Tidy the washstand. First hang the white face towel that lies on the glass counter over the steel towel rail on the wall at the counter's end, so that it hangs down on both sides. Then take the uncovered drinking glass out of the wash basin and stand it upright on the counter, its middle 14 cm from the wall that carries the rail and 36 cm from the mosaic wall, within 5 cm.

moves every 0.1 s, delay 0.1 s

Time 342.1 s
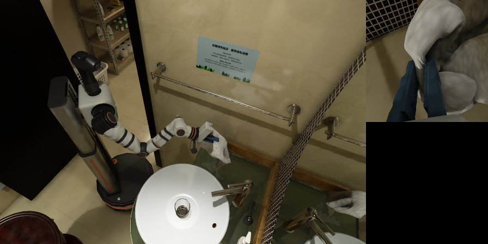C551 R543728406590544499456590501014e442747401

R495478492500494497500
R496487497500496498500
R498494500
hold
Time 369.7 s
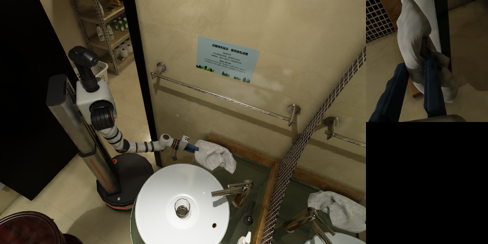C551 R521787425593529478472596507022e409756417

hold
hold
R500500501
hold
hold
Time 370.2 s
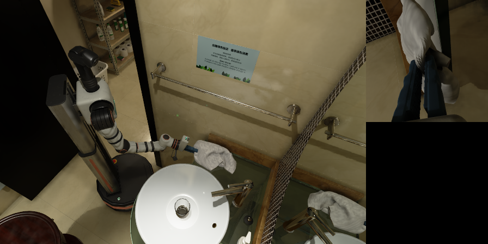C551 R521787425593529478472596507009e409756417

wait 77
R504488500500501501500
R509477500500502502500
R510474501500503502500
R509472501500503502500
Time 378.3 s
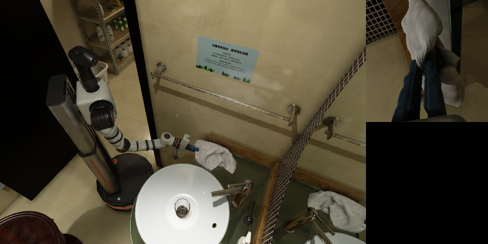C551 R524781425592531476470595508009e411755420

R510471501500502503500
R512470500500502502500
R513470498500501502500
R514469495500500503500
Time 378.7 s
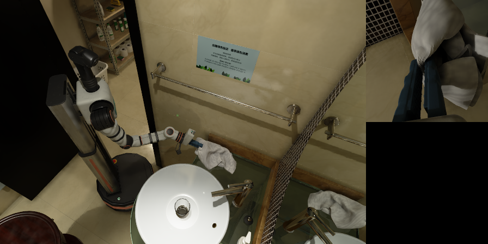C551 R529768424590534474467594510009e416754424

R514466491500499503500
R514464489501498502500
R515465488501497502500
R515467488500496503500
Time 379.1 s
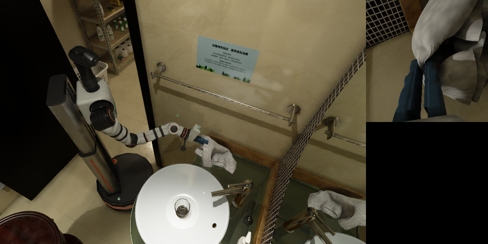C551 R536754420590538477463592510008e425751423

R511466487500495502500
R507464485500493501500
R504461482500491500500
R502458481500490500500
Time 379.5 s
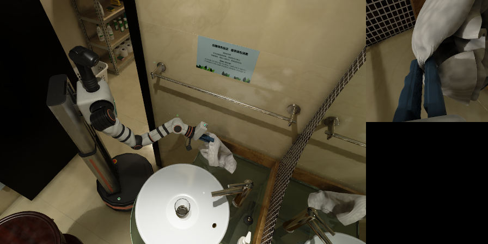C551 R541739413590541485460591507008e434748414

R501458483500489500500
R501461485500489500500
R500468487499490500500
R499477490499493500500
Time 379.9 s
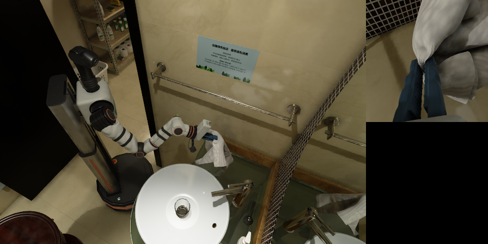C551 R542722405591541500459591500008e440741397

R499487495500496499500
R499495500
hold
hold
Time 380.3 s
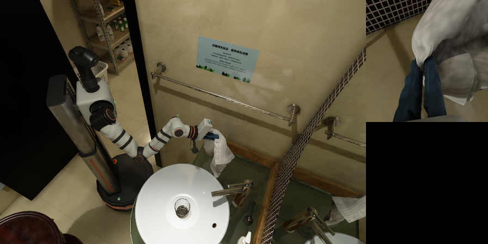C551 R542717403591541505459591498008e441739392

hold
hold
hold
hold
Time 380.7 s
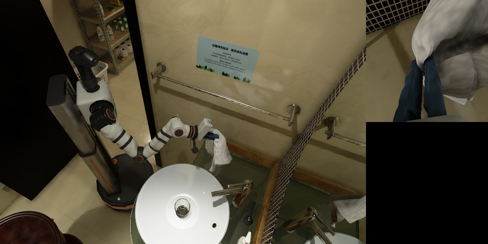C551 R542717403591541504459591498008e441739392

R499498501
R499494501e500495499
R498488501e500488499
R498482501e499482498
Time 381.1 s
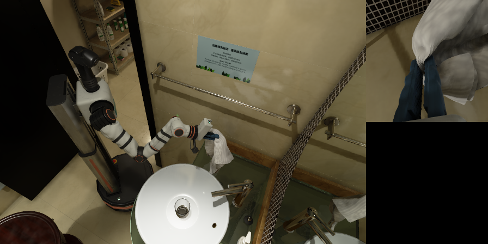C551 R542716403591541504459591498008e441736393

R498477501e500478499
R499472501e503476499
R499475501e502478499
R499479501e500480498
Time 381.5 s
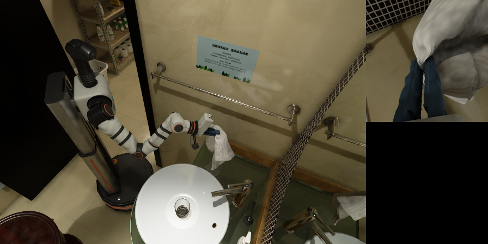C551 R542705403591541504459591498008e442727393

R499479500e500480498
R498480501e500480498
R498480501e499480499
R498479501e500479499
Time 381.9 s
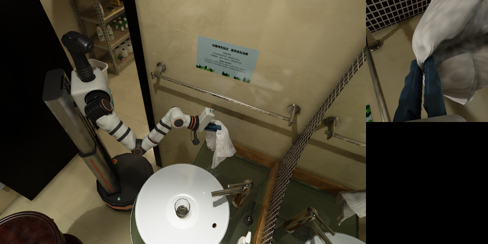C551 R542697403591541504459591498008e442718393

R499479501e500479499
R499479501e500479498
R498479501e500479498
R498479501e500480498
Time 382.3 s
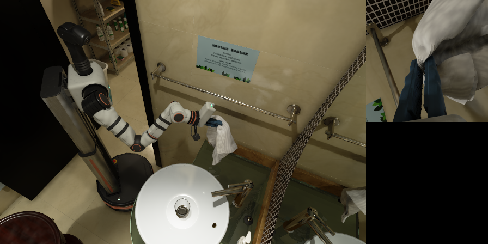C551 R542688403591541504459591498008e442709393

R499479501e500480499
R499480501e500480499
R498482501e498481498
R498488501e496484497
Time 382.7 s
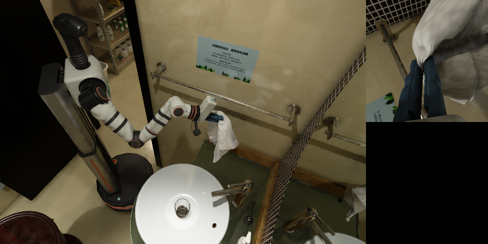C551 R542679403591541504459591498008e442701393

R498494501e497491498
hold
hold
hold
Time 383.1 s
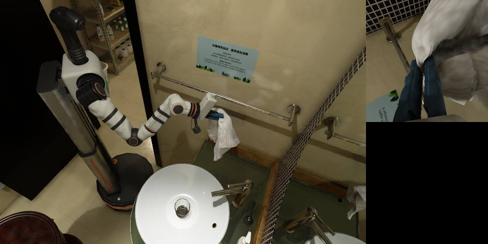C551 R542678403591541504459591498008e441699393

R499498501
hold
hold
hold
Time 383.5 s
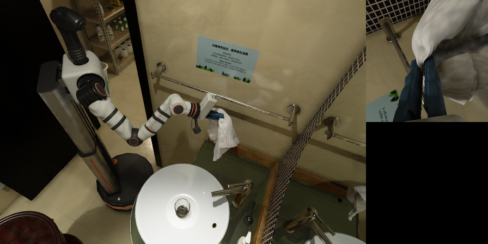C551 R542677403591541504459591498008e441699392

hold
hold
hold
hold
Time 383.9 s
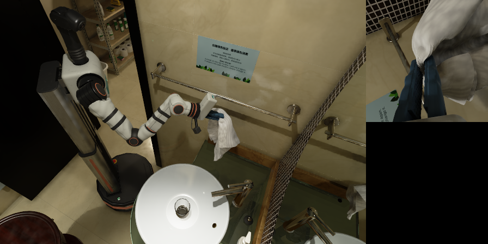C551 R542677403591541504459591498008e441699392

hold
hold
hold
hold
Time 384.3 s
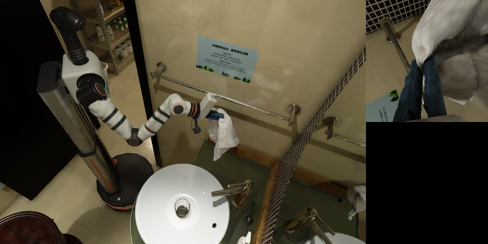C551 R542677403591541504459591498008e441699392

hold
hold
hold
hold
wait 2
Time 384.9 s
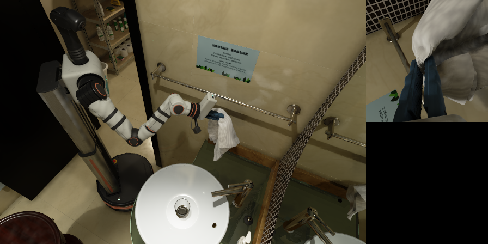C551 R542677403591541504459591498008e441699392

hold
hold
hold
hold
hold
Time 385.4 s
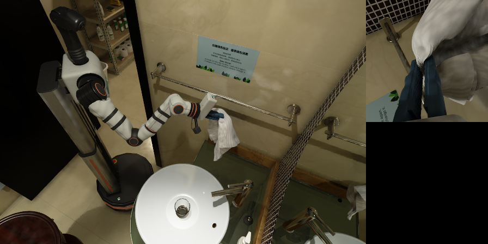C551 R542677403591541504459591498008e441699392

hold
hold
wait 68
R499486499499495501500
R499473497499491502500
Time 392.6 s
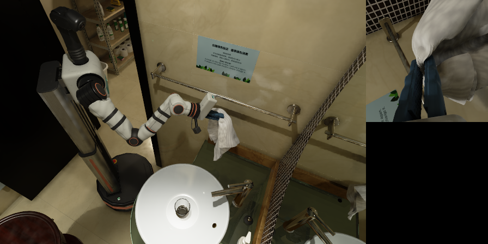C551 R542675403591541507459591496008e442697391

R499464495500487502500
R499459494500484502500
R498457493499483502500
R497457494500483501500
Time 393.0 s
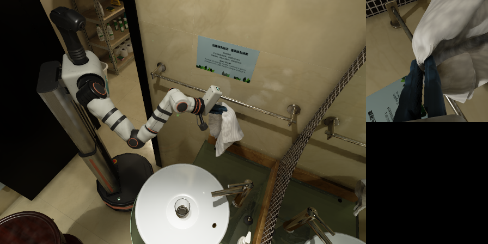C551 R543659400585545525457589486008e448682379

R494455496501484499500
R491453499502484498500
R487452502503484496500
R483452506505485493500
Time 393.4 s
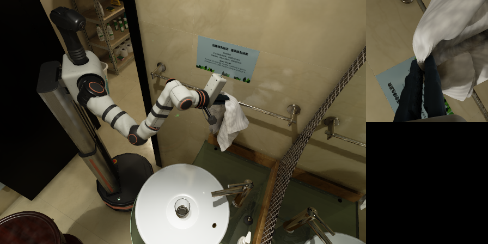C551 R540640399578543546463591479008e452668376

R482453507505486492500
R482454507506486492500
R482456507506486493500
R482457508506487493500
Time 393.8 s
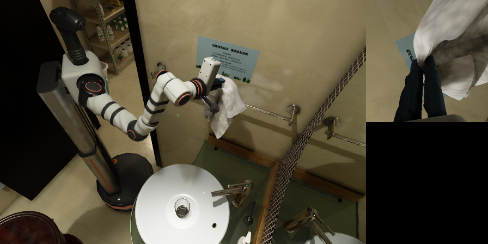C551 R532620401570530565477595481007e454659375

R481458510507487492500
R480459513508488492500
R479461518510489492500
R480463523511490492500
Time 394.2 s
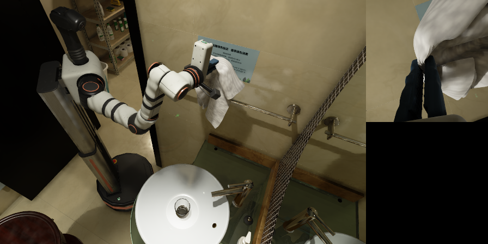C551 R524602407559514579491599489007e456652377

R480463524512491492500
R481463524513491492500
R481463525513491492500
R483466525512491492500
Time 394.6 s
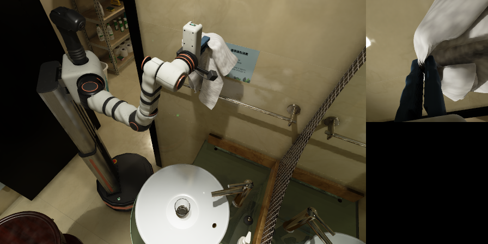C551 R516586417548493587502600507007e458650379

R492474526510493494500
R502483527508495495500
R510491528506497497500
R515497527504498498500
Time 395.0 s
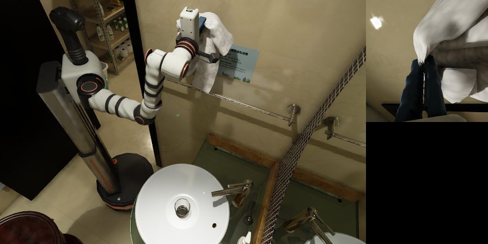C551 R516578428540480590508598519007e462649388

R517500524503499498500
R517499522503499498500
R517499523503499499500
R516500524503499499500
